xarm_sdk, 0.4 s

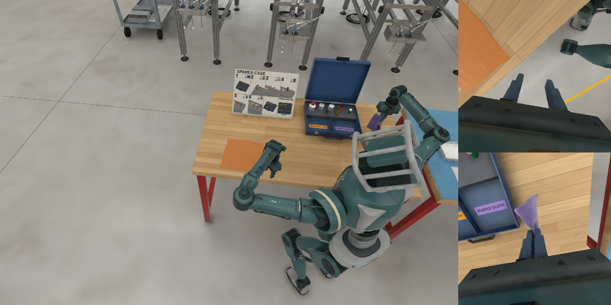R 396 -563 169, 0 0 -100, -57 -82 0, 3. L 398 223 127, 0 0 -100, -100 -3 0, 45. Base. Camera -191 758 1272, 55 -28 -79, -45 -89 0
right.set_servo_cartesian([396.4, -563.0, 169.2, 179.9, 0.2, -34.8])
right.set_gripper_position(26)
left.set_servo_cartesian([398.5, 222.5, 126.8, 179.9, -0.1, -88.2])
left.set_gripper_position(347)
base.move(0.0, 0.0, 0.0)

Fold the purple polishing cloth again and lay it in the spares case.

right.set_servo_cartesian([442.5, -580.0, 153.2, 179.8, -0.1, -34.8])
right.set_gripper_position(28)
base.move(0.1, 0.1, 0.0)
